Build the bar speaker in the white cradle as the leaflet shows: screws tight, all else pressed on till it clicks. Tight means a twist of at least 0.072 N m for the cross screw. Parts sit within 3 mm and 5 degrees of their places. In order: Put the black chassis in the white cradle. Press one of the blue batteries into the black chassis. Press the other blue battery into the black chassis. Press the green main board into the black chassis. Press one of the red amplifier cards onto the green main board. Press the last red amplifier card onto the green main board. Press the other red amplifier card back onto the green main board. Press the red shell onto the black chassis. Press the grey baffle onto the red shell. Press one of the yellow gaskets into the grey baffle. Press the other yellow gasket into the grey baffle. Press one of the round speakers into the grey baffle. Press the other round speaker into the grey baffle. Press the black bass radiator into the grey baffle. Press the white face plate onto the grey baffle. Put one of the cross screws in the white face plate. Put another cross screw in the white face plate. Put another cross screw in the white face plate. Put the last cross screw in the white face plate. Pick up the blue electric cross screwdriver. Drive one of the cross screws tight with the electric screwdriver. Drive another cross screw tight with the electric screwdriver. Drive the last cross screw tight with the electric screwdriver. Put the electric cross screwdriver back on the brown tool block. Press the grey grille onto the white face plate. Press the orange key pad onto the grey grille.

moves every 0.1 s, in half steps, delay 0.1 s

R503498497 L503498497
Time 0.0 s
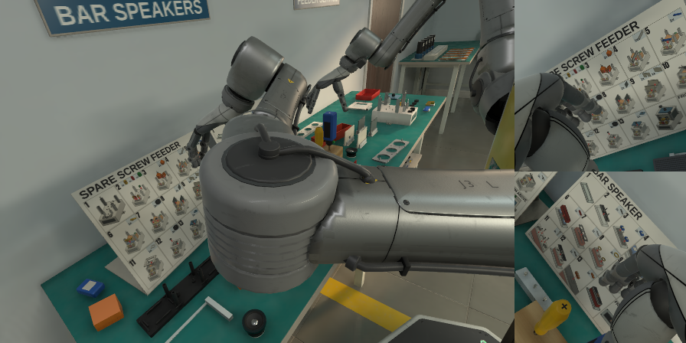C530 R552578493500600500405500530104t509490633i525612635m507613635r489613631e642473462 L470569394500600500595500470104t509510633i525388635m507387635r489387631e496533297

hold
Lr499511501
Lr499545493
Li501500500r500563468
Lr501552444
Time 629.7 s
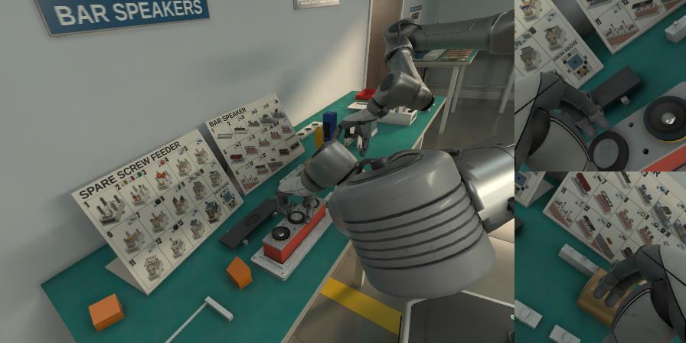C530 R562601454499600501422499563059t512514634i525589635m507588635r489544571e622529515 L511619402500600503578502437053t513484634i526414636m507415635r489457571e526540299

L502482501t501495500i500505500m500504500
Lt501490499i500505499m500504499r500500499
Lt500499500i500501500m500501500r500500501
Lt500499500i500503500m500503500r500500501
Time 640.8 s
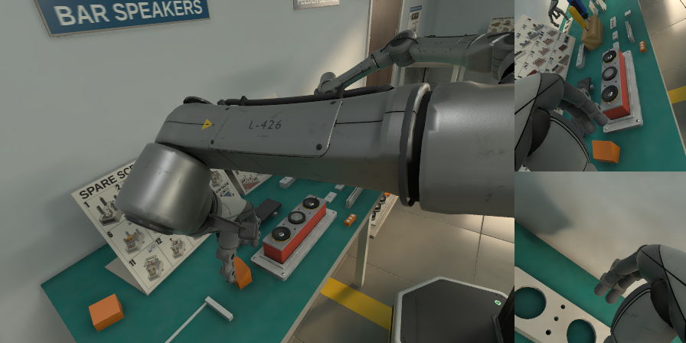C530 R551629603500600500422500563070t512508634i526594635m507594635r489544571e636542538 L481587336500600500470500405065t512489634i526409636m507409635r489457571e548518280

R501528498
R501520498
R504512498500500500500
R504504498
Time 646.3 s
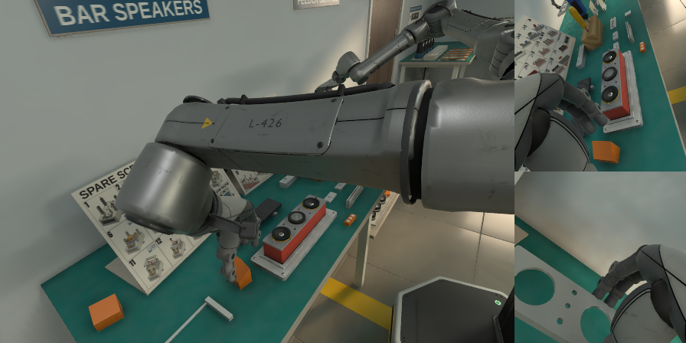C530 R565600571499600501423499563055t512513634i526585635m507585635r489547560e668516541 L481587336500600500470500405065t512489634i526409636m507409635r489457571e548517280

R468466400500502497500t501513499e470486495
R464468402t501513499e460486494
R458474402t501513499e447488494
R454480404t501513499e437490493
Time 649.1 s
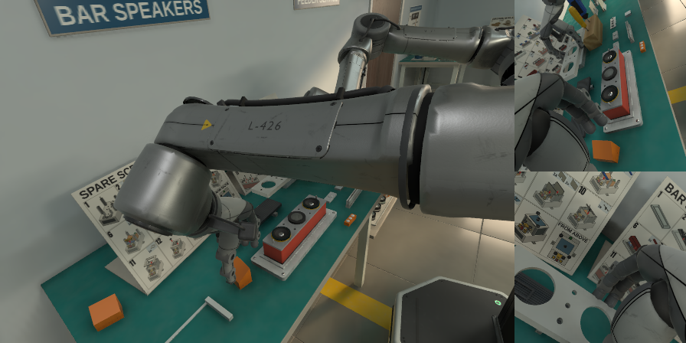C530 R507603425501600501424500565055t513514634i526585635m507585635r489547560e578523473 L481587335500600500470500405065t512489634i526409636m507409635r489457571e548517280

R513520421
R511518430e483518437
R512522441
R513528455
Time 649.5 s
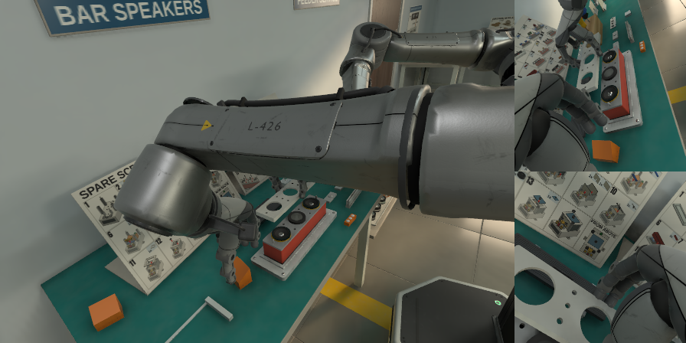C530 R509608408501600501424500565055t513514634i526585635m507585635r489547560e574526461 L481587335500600500470500405065t512489634i526409636m507409635r489457571e548517280

R512532471
R510530482
R509524489
R509518492
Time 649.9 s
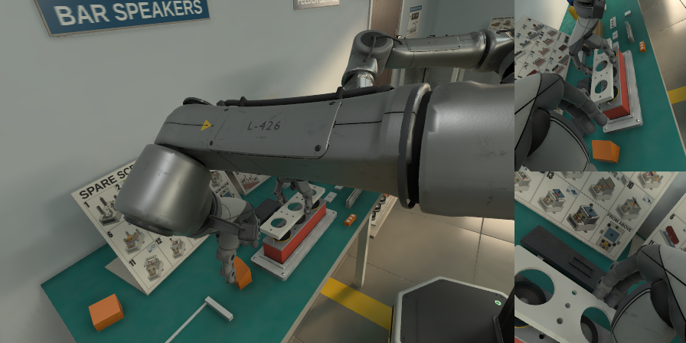C530 R511615402501600501424500564055t513514634i526585635m507585635r489547560e573532457 L481587335500600500470500405065t512489634i526409636m507409635r489457571e548517280

R505508497
R503502500
hold
hold
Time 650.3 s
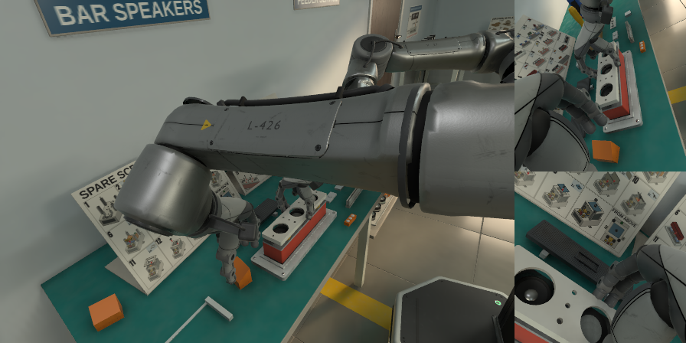C530 R511617401501600501424500564055t513514634i526585635m507585635r489547560e573533456 L481587335500600500470500405065t512489634i526409636m507409635r489457571e548517280

hold
hold
R503496503
hold
R503496503
R503496503
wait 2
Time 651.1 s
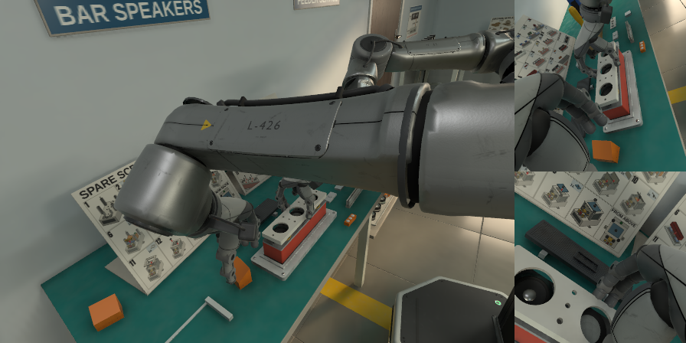C530 R511617402501600501424500564055t513514634i526585635m507585635r489547560e573532457 L481587335500600500470500405065t512489634i526409636m507409635r489457571e548517280

R503500500
R503502500
R503504500
hold
R502500501
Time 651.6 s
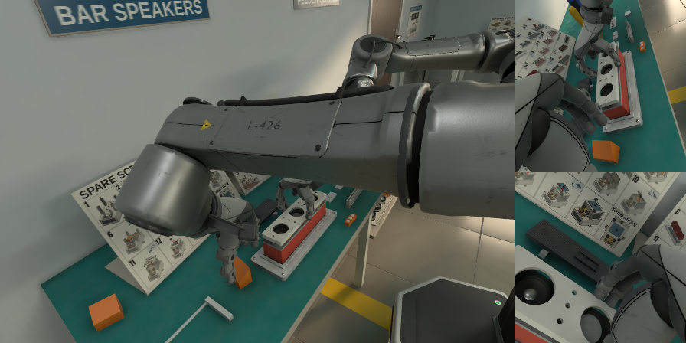C530 R511618402501600501424500564055t513514634i526585635m507585635r489547560e573533457 L481587335500600500470500405065t512489634i526409636m507409635r489457571e548517280

hold
hold
hold
R504500501502502501500
R504502501
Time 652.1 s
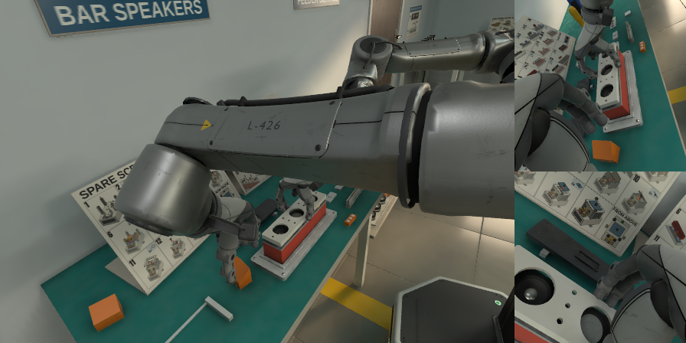C530 R511618402501600501424500565055t513514634i526585635m507585635r489547560e573533456 L481587335500600500470500405065t512489634i526409636m507409635r489457571e548517280

R503504500
R503504500
hold
hold
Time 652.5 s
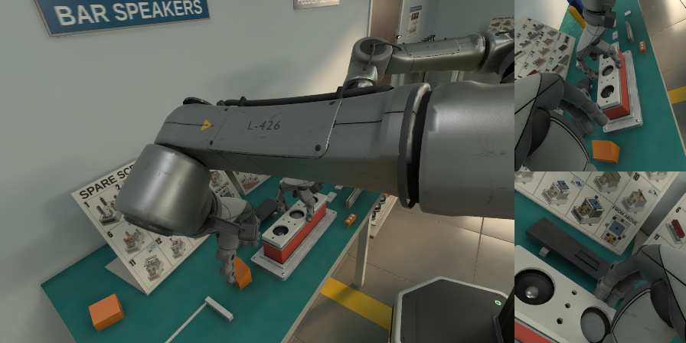C530 R511619401501600502424500565055t513514634i526585635m507585635r489547560e573534456 L481587335500600500470500405065t512489634i526409636m507409635r489457571e548517280

hold
R502500501
hold
R503502500498500499500
R504502501
R503502503
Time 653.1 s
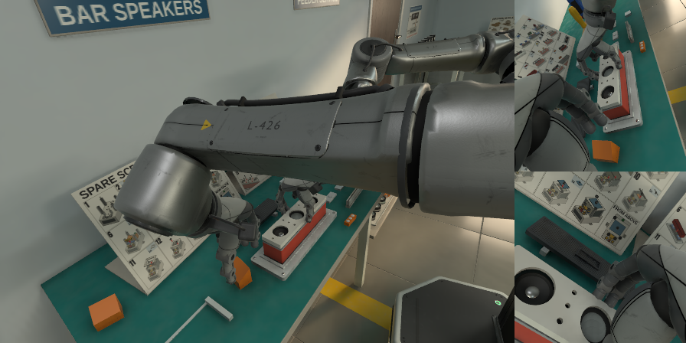C530 R511620401502600501424500565055t513514634i526585635m507585635r489547560e573535456 L481587335500600500470500405065t512489634i526409636m507409635r489457571e548517280

R502502501
R503500500
hold
hold
hold
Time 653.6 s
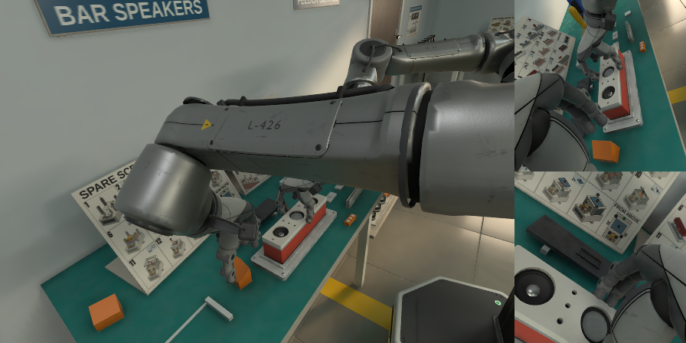C530 R511620402502600501424500565055t513514634i526585635m507585635r489547560e573535456 L481587335500600500470500405065t512489634i526409636m507409635r489457571e548517280

R503498500
R501498498
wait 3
Rt501506500i500497500m500497500
Rt500501500i500499500m500499500
Rt500499500i500501500m500501500
hold
Rt500499500i500501500m500501500
Ri500501500m500501500
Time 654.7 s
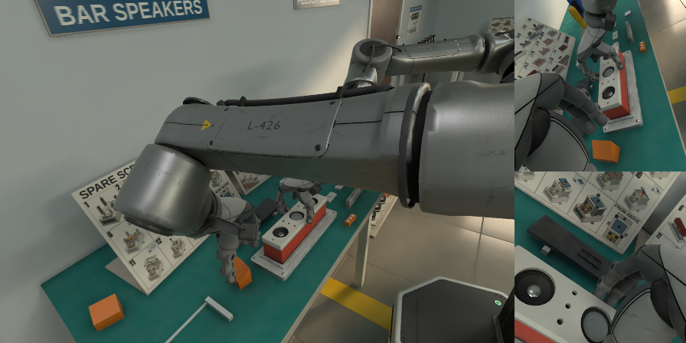C530 R511620401502600501424501565061t512511634i526587635m507588635r489547560e573535456 L481587335500600500470500405065t512489634i526409636m507409635r489457571e548517280

Rt500497500i500503500m500503500
hold
Rt500499500i500503500m500503500r500498503
Rt500501500r500497507
Rt500498500i500505500m500504500r500497507
Rm500504500r500499506
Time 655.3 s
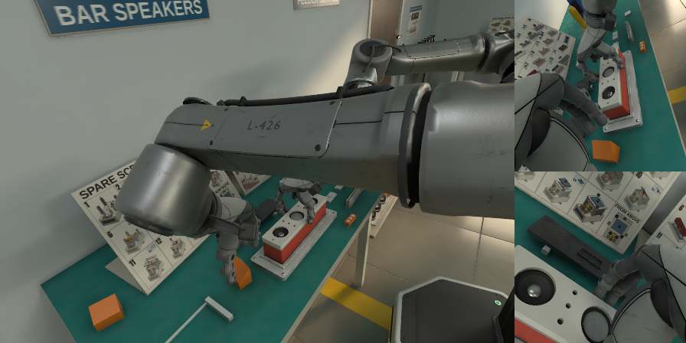C530 R511620401502600501424501565064t512510634i526590635m507591635r489544565e573535456 L481587335500600500470500405065t512489634i526409636m507409635r489457571e548517280

Rr500500504
Rr500500503
R502492501e499494492
R502482501
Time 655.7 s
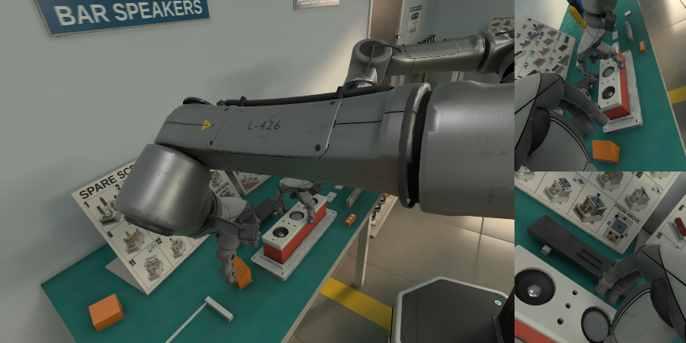C530 R511620401502600501424501565070t512508634i526594635m507594635r489544570e573534455 L481587335500600500470500405065t512489634i526409636m507409635r489457571e548517280

R503470500r500500501
R504458501
R509454508500496500500
R518454516500488500500
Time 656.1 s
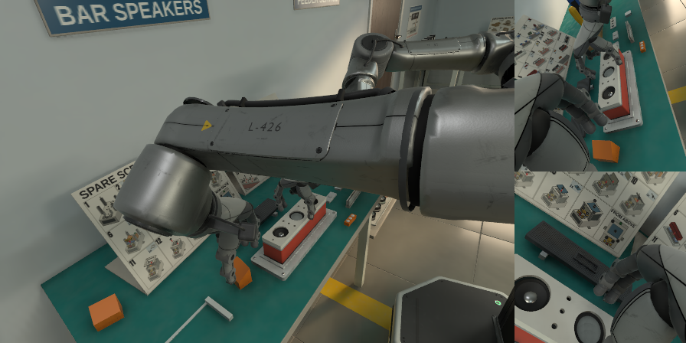C530 R511612402501600501423500564070t511507634i526594635m507594635r489544571e574529457 L481587335500600500470500405065t512489634i526409636m507409635r489457571e548518280

R533462526500480500500
R546470535500472500500e517462565
R552474541498468499500
R555476543498468499500
